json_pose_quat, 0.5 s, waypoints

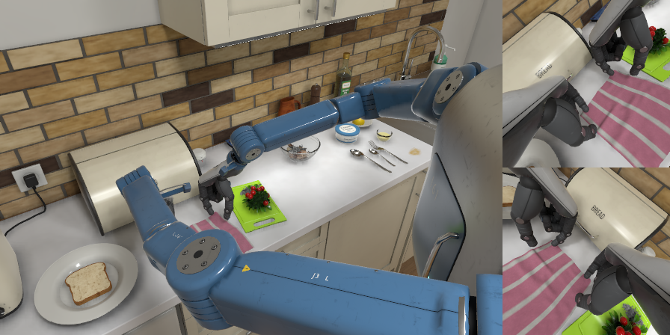R 656 -424 953, -11 20 -97, 92 -36 -17, 25, tips 21 35 176, 21 101 179, 9 62 105, -14 57 94, -30 55 85. L 765 -298 952, -20 12 -97, -38 90 19, 20, tips 21 -38 176, 21 -96 177, 9 -62 105, -14 -57 94, -31 -56 84. Camera 370 439 1765, 16 -80 -58, -98 -19 -2
{"right": {"position": [0.656, -0.424, 0.953], "rotation": [0.114, -0.824, -0.555, -0.012], "gripper": 0.025, "thumb": [0.021, 0.035, 0.176], "index": [0.021, 0.101, 0.179], "middle": [0.009, 0.062, 0.105], "ring": [-0.014, 0.057, 0.094], "little": [-0.030, 0.055, 0.085]}, "left": {"position": [0.765, -0.298, 0.952], "rotation": [0.087, 0.205, -0.971, -0.081], "gripper": 0.020, "thumb": [0.021, -0.038, 0.176], "index": [0.021, -0.096, 0.177], "middle": [0.009, -0.062, 0.105], "ring": [-0.014, -0.057, 0.094], "little": [-0.031, -0.056, 0.084]}}

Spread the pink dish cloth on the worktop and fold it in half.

{"right": {"position": [0.631, -0.397, 0.960], "rotation": [0.068, -0.886, -0.453, -0.072], "index": [0.021, 0.099, 0.178], "middle": [0.009, 0.062, 0.106], "ring": [-0.014, 0.057, 0.095], "little": [-0.030, 0.055, 0.084]}, "left": {"position": [0.733, -0.281, 0.960], "rotation": [0.096, 0.353, -0.931, -0.001], "index": [0.021, -0.096, 0.178], "little": [-0.030, -0.056, 0.084]}}
